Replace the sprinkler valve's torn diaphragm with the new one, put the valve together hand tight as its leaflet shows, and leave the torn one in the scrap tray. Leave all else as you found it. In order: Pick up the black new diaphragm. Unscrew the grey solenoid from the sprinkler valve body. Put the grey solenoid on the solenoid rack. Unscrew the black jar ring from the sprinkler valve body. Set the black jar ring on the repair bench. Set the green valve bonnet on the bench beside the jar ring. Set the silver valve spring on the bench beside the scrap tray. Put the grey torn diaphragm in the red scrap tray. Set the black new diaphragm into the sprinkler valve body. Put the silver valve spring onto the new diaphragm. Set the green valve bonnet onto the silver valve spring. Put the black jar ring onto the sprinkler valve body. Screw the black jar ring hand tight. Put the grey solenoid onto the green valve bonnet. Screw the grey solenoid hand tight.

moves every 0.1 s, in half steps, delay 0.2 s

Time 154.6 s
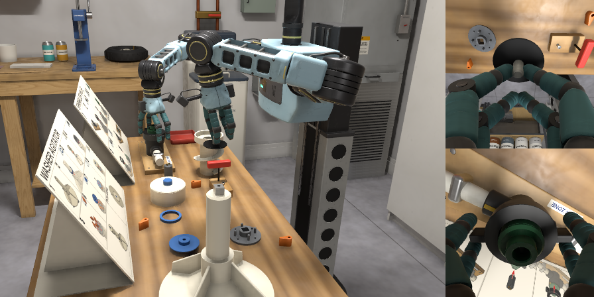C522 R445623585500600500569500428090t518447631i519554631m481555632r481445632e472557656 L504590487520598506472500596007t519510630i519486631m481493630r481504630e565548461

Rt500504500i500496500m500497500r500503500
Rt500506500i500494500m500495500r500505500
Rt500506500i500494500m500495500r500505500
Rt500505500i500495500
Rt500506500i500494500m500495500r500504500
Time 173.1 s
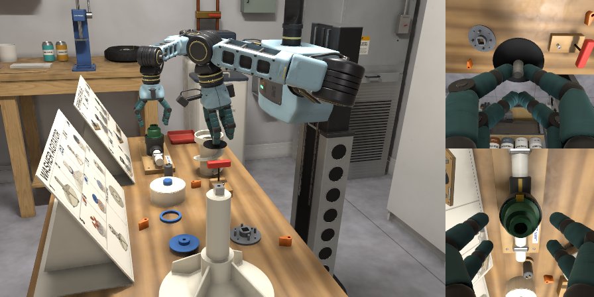C522 R445613585501600500596499527066t519458631i519541631m481541631r481459631e473555656 L504590487520598506472500596007t519510630i519486631m481493630r481504630e565549461

R502534503t500505500i500496500m500496500r500504500
R502528503t500509499i500487499m500487499r500513499
R502520503t500504500i500497500m500496500r500504500
R501510502t500511499i500484498m500484498r500516498
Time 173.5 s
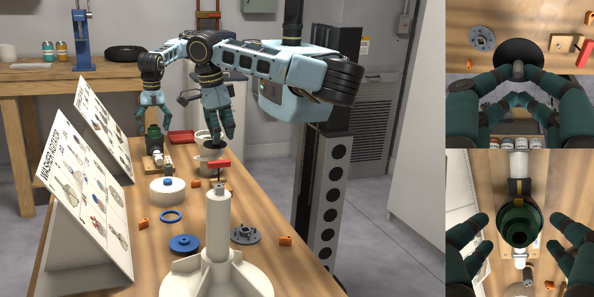C522 R445618585501600500596499527065t519459631i519540631m481541631r481459631e472557656 L504590487520598506472500596007t519510630i519486631m481493630r481504630e565549461

R501504502t500498500i500503500m500503500r500497500
hold
Rt500494501m500508501r500492501
hold
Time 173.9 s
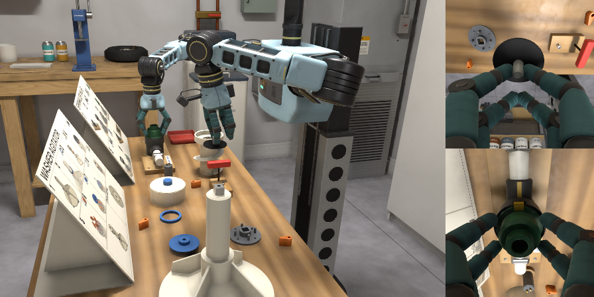C522 R445620585501600500596499526048t519467630i519531631m481531630r481469630e472558656 L504590487520598506472500596007t519510630i519486631m481493630r481504630e565549461

hold
Rt500505500i500495500m500495500r500505500
Rm500495500r500505500
Rt500505500m500495500r500505500
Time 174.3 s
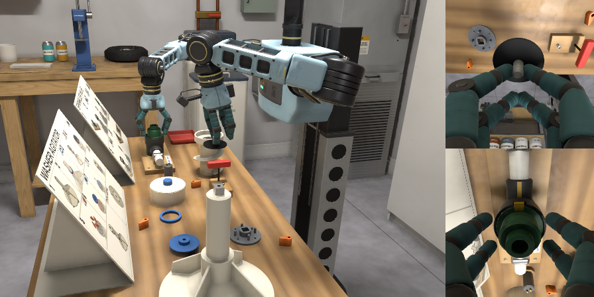C522 R445620585501600500596499526056t519464631i519536631m481536631r481464631e472558656 L504590487520598506472500596007t519510630i519486631m481493630r481504630e565549461

Rt500505500i500495500m500495500r500505500
Rt500505500i500495500m500495500r500505500
Rt500505500i500495500m500495500r500505500
Rt500505500i500495500m500495500r500505500
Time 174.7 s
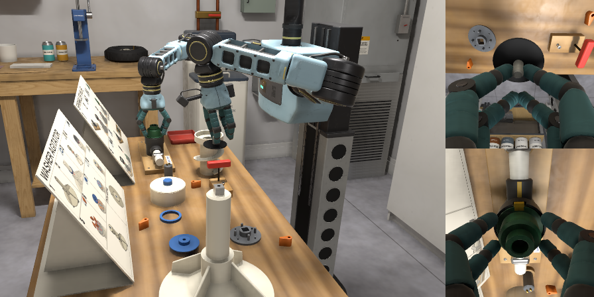C522 R445620585501600500596499526043t519470631i519529631m481530631r481470631e472558656 L504590487520598506472500596007t519510630i519486631m481493630r481504630e565549461

Rt500505500i500495500m500495500r500505500
Rt500505500i500495500m500495500r500505500
Rt500505500i500495500m500495500r500506500
Rt500503500i500495500m500495500r500506500
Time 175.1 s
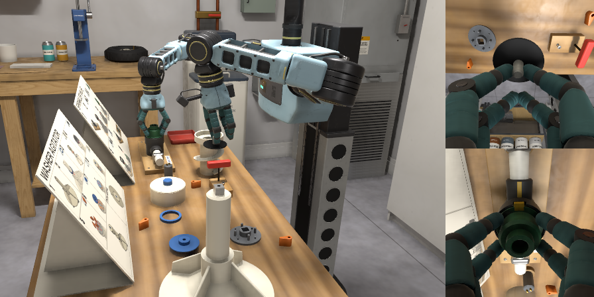C522 R445620585501600500596499526031t519476631i519524631m481525631r481476631e472558656 L504590487520598506472500596007t519510630i519486631m481493630r481504630e565549461

Rt500504498i500495498m500494498r500506498
Rt500511496i500484494m500483494r500517494
Rt500518493i500474489m500473488r500527488
Rt500519493i500471488m500471487r500529487
Ri500472488
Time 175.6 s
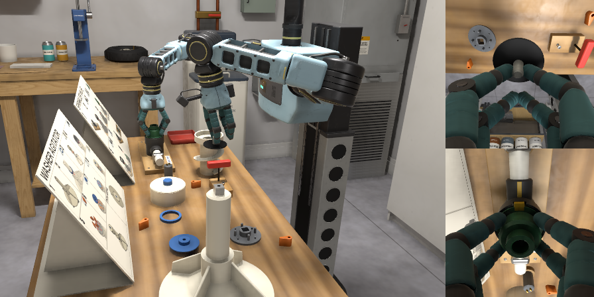C522 R445620585501600500596499526026t519479630i519521630m481522631r481479631e472558656 L504590487520598506472500596007t519510630i519486631m481493630r481504630e565549461

hold
hold
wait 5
R501496502
R501494502
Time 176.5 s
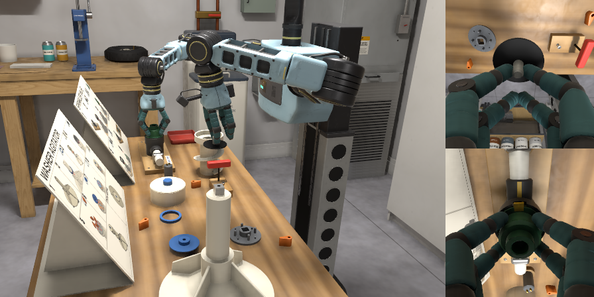C522 R445620585501600500596499526024t520481630i519521630m481522631r481479631e472558656 L504590487520598506472500596007t519510630i519486631m481493630r481504630e565549461

R501490502
R503488501
R503488501
R503486501
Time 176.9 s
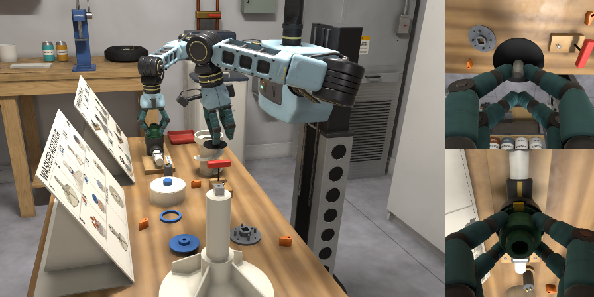C522 R445620585501600500596499527024t520481630i519521630m481522631r481479631e472558656 L504590487520598506472500596007t519510630i519486631m481493630r481504630e565549461

R501484502
R501484502
R501484502
R501484502
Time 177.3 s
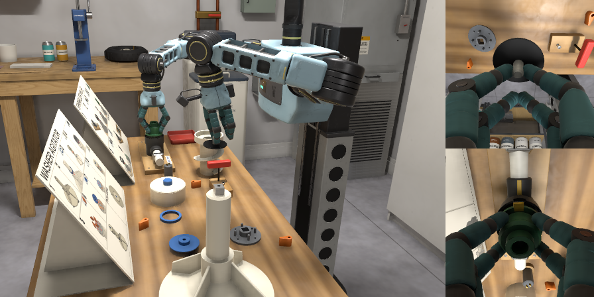C522 R445617585501600500596499527024t520481630i519521630m481522631r481479631e473557656 L504590487520598506472500596007t519510630i519486631m481493630r481504630e565549461

R502484503t498516494i501473488m501471487r501528487
R502484503
R502484503
R501484502
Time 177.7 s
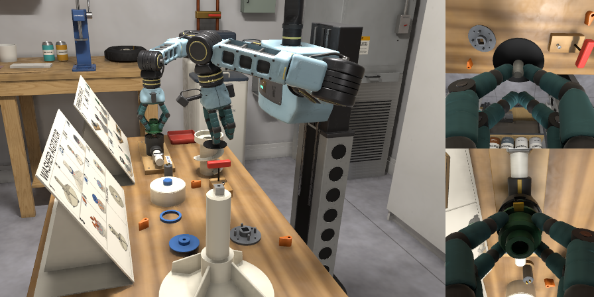C522 R445615585501600500596499526024t520481630i519521630m481522631r481479631e473556657 L504590487520598506472500596007t519510630i519486631m481493630r481504630e565549461

R501484502
R501484502
R502484503
R502484503
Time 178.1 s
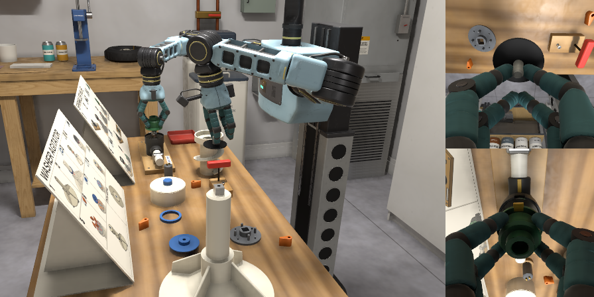C522 R445612585501600500596499526024t520481630i519521630m481522631r481479631e473555657 L504590487520598506472500596007t519510630i519486631m481493630r481504630e565549461

R501484502
R503486501
hold
Ri501473488m501471487r501528487
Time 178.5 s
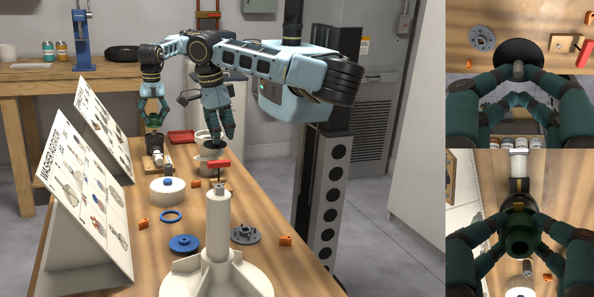C522 R445610585501600500596499526024t520481630i519521630m481522631r481479631e473554657 L504590487520598506472500596007t519510630i519486631m481493630r481504630e565549461

R501498502t498515494i501473488m501471487r501528487
Ri501473488m501471487r501528487
Ri501473488m501471487r501528487
Ri501473488m501471487r501528487
R507496503i501473488m501471487r501528487
R512492504i501473488m501471487r501528487
R525486505i501473488m501471487r501528487
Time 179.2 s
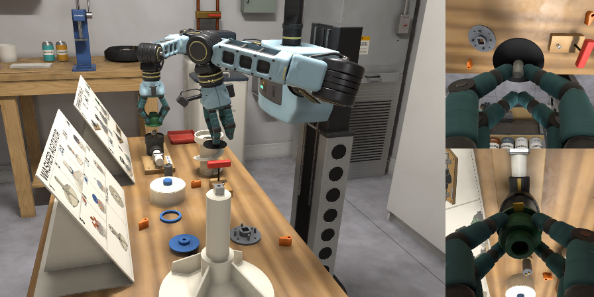C522 R445609585501600500596499527024t519480630i519520630m481522631r481479631e473554657 L504590487520598506472500596007t519510630i519486631m481493630r481504630e565549461

R538488506i502473488m502471487r502528487
R558498507i502473488m502471487r502528487
R570512508i502473488m502471487r502528487e506496520
R578526506i502473488m502471487r502528487
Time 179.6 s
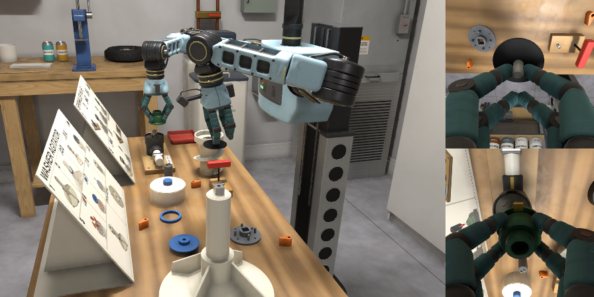C522 R451608586500600500596500526024t519480630i519520630m481522631r481479631e474553659 L504590487520598506472500596007t519510630i519486631m481493630r481504630e565549461

R578538506i502473488m502471487r502528487
R575546505i502473488m502471487r502528487
R568554505i502474488m502471487r502528487
R560562503i502474488m502472487r502528487
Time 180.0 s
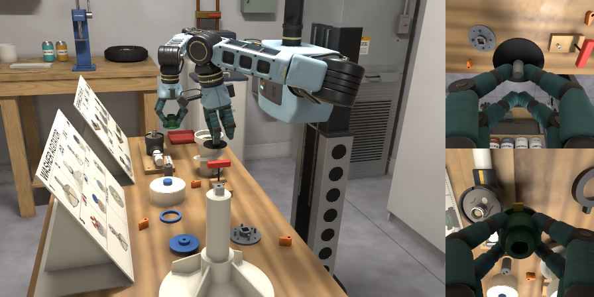C522 R464613586500600500596500526024t519480630i519520630m481522631r481479631e474554662 L504590487520598506472500596007t519510630i519486631m481493630r481504630e565549461

R551570504i502474488m502472487r502528487
R540576502i502474488m502472487r502528487
R530578502i502474488m502471487r502528487
R520572501i502474488m502471487r502528487
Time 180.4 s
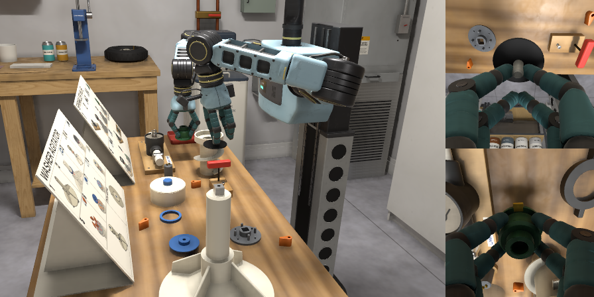C522 R472623587500600500596500526024t519480630i519520630m481522631r481479631e474557662 L504590487520598506472500596007t519510630i519486631m481493630r481504630e565549461

R513560501i502474488m502471487r502528487
R508542502i502474488m502471487r502528487
R506526501i502474488m502471487r502528487
Ri502474488m502471487r502528487
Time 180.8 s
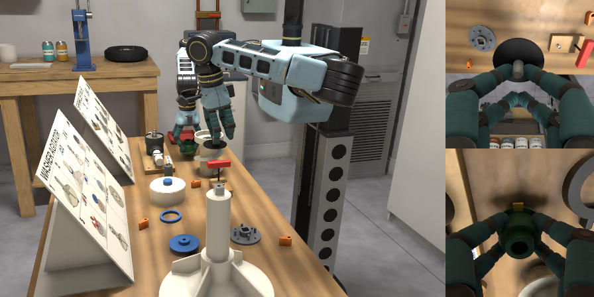C522 R475636586501600500596499526023t519480630i519520630m481522631r481479631e473563660 L504590487520598506472500596007t519510630i519486631m481493630r481504630e565549461

Ri502474488m502471487r502528487
R501500502t499515495i502474488m502471487r502528487
Ri502474488m502471487r502528487
Ri502474488m502471487r502528487
Ri502474488m502471487r502528487
R501500502i502474488m502471487r502528487
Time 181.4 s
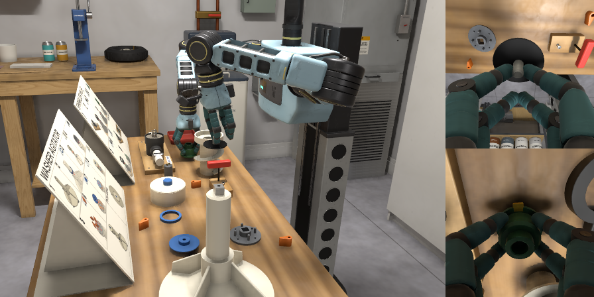C522 R475638586501600500596499526023t519480630i519520630m481522631r481479631e473564660 L504590487520598506472500596007t519510630i519486631m481493630r481504630e565549461

R501504502i502474488m502471487r502528487
R501506502i502474488m502471487r502528487
R501506502i502474488m502471487r502528487
R501506502i502474488m502471487r502528487
R501506502i502474488m502471487r502528487
R501506502i502474488m502471487r502528487
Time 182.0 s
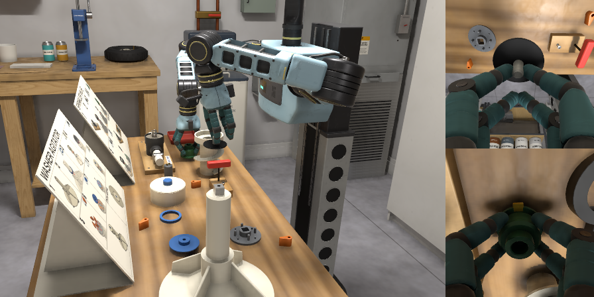C522 R475639586501600500596499526023t519480630i519520630m481522631r481479631e473565660 L504590487520598506472500596007t519510630i519486631m481493630r481504630e565549461

R501504502i502474488m502471487r502528487
R501504502i502474488m502471487r502528487
R501504502i502474488m502471487r502529487
R503504501i502474488m502471487r502529487
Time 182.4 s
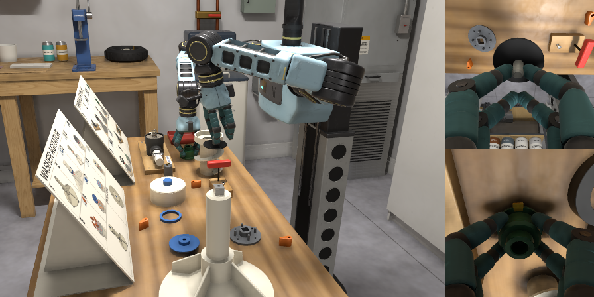C522 R475640586501600500596499526023t519480630i519520630m481522631r481479631e473565660 L504590487520598506472500596007t519510630i519486631m481493630r481504630e565549461

R504504502i502474488m502471487r502529487
R502504503i502474488m502471487r502529487
R502504503i502474488m502471487r502529487
R501504502i502474488m502471487r502529487
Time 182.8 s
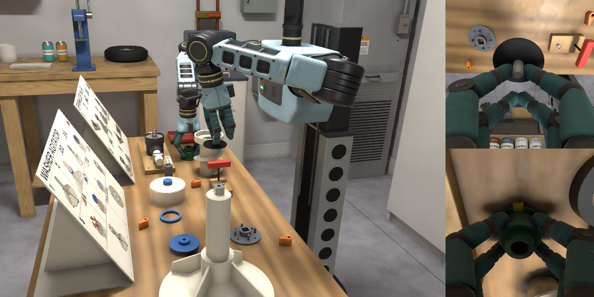C522 R475641586501600500596499527023t519480630i519520630m481522631r481479631e473566660 L504590487520598506472500596007t519510630i519486631m481493630r481504630e565549461

R501504502i502474488m502471487r502529487
R501498502t498515495i502474488m502471487r502529487
Ri502474488m502471487r502529487
Ri502474488m502471487r502529487
Ri502474488m502471487r502529487
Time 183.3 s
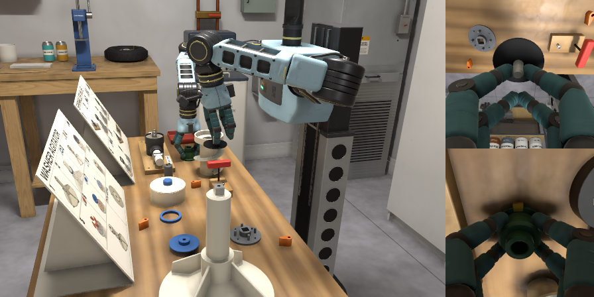C522 R475641586501600500596499526023t519480630i519520630m481522631r481479631e473566660 L504590487520598506472500596007t519510630i519486631m481493630r481504630e565549461

Ri502474488m502471487r502529487
Ri502474488m502471487r502529487
R501500502t499514495i502476489m502474488r502526488
Rt499506498i501489496m501488496r501512496
Rt500499500i500501500m500501500r500499500
Rt500497500i500503500m500503500r500498500
Rt500496500i500504500m500504500r500496500
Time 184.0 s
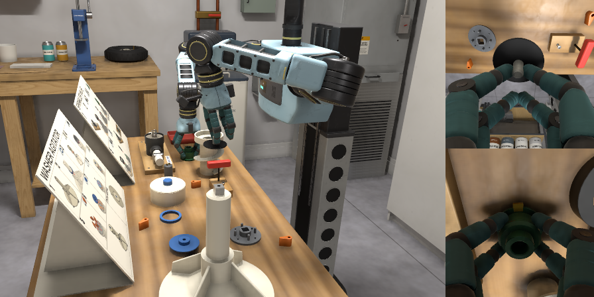C522 R475641586501600500596499527025t519480630i519521630m481522631r481478631e473566660 L504590487520598506472500596007t519510630i519486631m481493630r481504630e565549461

Rt499486500i500513500m500512500r500488500
Rt499484500i500515500m500514500r500485500
Rt499490500i500510500m500509500r500490500
Rr500496500
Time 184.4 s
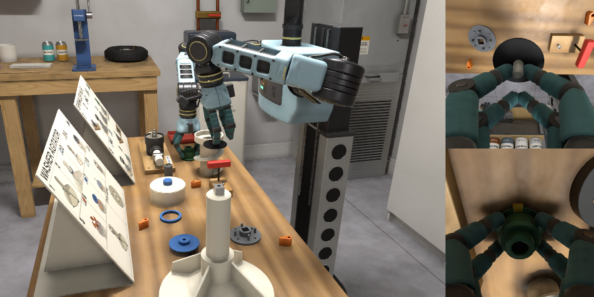C522 R475641586501600500596499526042t519470631i519529630m481530631r481470631e473566660 L504590487520598506472500596007t519510630i519486631m481493630r481504630e565549461

Ri500501501
Rt500499501i500502501m500501500r500499500
R501494502
R501488502i500501500
R501472502
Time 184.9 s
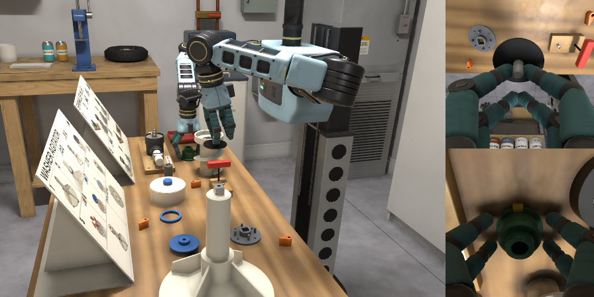C522 R475641586501600500596499526058t518463631i519537631m481537631r481463631e473566660 L504590487520598506472500596007t519510630i519486631m481493630r481504630e565549461

R501458502
R501458502
hold
hold
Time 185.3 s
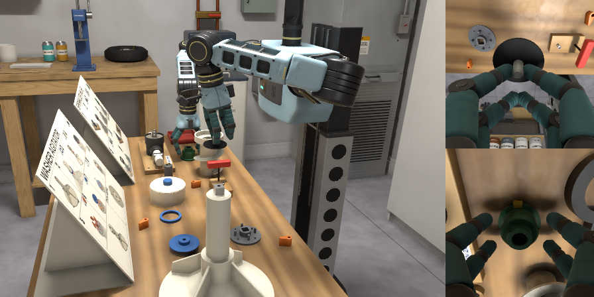C522 R475635586500600500596500526058t518462631i519537631m481537631r481463631e473563661 L504590487520598506472500596007t519510630i519486631m481493630r481504630e565549461

hold
hold
R500492500
R500484500
R498468501
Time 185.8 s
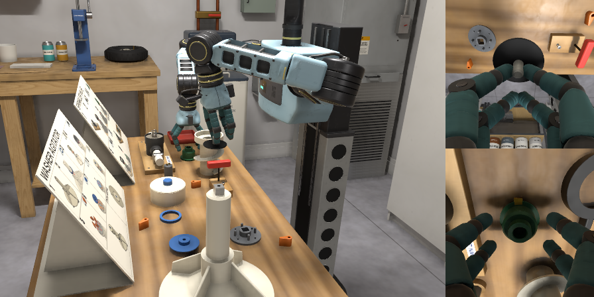C522 R475634586501600500596499526058t518462631i519537631m481537631r481463631e473563661 L504590487520598506472500596007t519510630i519486631m481493630r481504630e565549461

R497454502i500499500m500499500r500501500
R488438501497500499500t500506499i500491499m500491499r500509499
R477426498492500498500t500505500i500495500m500495500r500505500
R458422494488500496500t500505500i500495500m500495500r500505500
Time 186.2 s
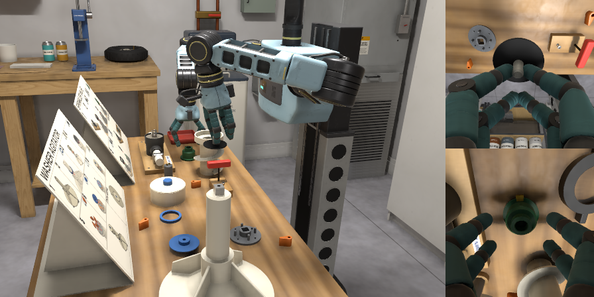C522 R474627586501600499596500527055t518464631i519535631m481535631r481465631e474560662 L504590487520598506472500596007t519510630i519486631m481493630r481504630e565549461

R441426491485498496500t500503500i500495500m500495500r500505500
R427438488482498495500t500509498i500485497m500486497r500515497
R420450488482500495500t500505500i500495500m500496500r500505500
R416466486483500497500t500504501i500497501m500497501r500503501
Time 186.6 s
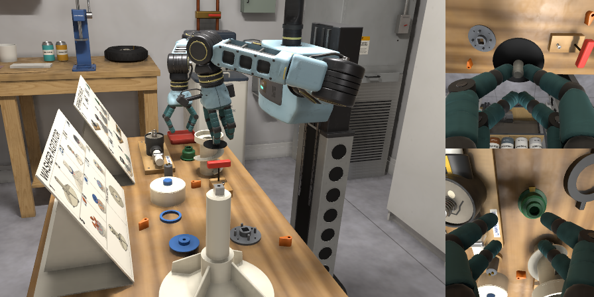C522 R467616585503600493596499527044t518469631i519529631m481529631r481471631e475557664 L504590487520598506472500596007t519510630i519486631m481493630r481504630e565549461

R418478485483500497500t500502500i500498500m500498500r500502500
R429496487487500499500t500509498i500487497m500487497r500513497
R446512491490500499500t500504499i500495499m500496499r500505499e496506486
R465520494t500499501i500504501m500503501r500496501
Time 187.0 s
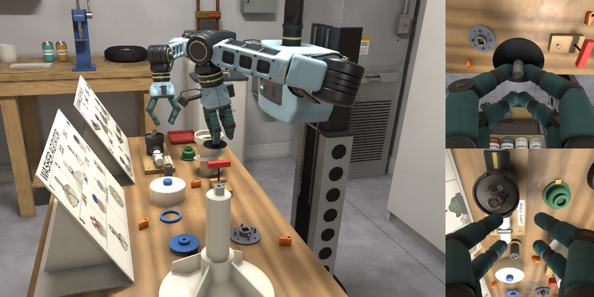C522 R453610582506598483596499528031t518475631i519523631m481523630r481477630e475558664 L504590487520598506472500596007t519510630i519486631m481493630r481504630e565549461

R482520498
R493512500
hold
hold
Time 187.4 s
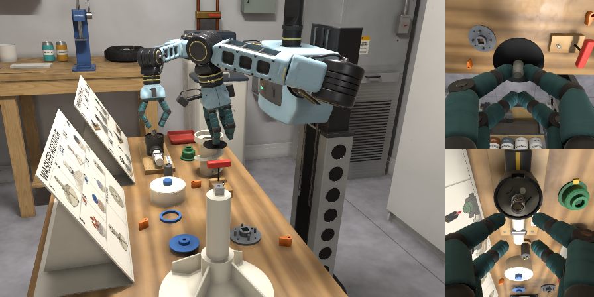C522 R447613581506598480596500528031t518476631i519523631m481523630r481477631e474559662 L504590487520598506472500596007t519510630i519486631m481493630r481504630e565550461

hold
R501504502
R499510503
R499518503
R499524503
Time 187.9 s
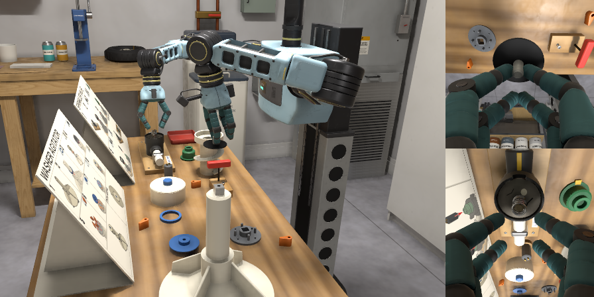C522 R447614581506598480596500528032t518476631i519524631m481523631r481476631e474559662 L504590487520598506472500596007t519510630i519486631m481493630r481504630e565549461

R501524502
R501522502
R501518502
R502514503
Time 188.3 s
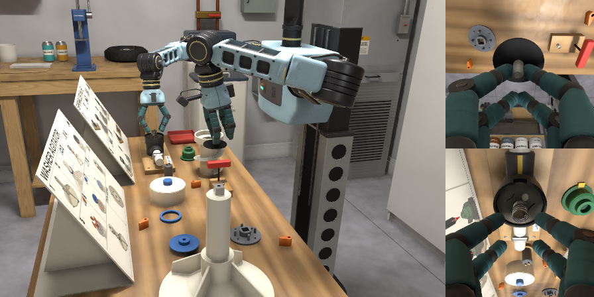C522 R446618581506598480596500528032t518476631i519524631m481523631r481476631e474561662 L504590487520598506472500596007t519510630i519486631m481493630r481504630e565549461

hold
R502504503
hold
R503500501
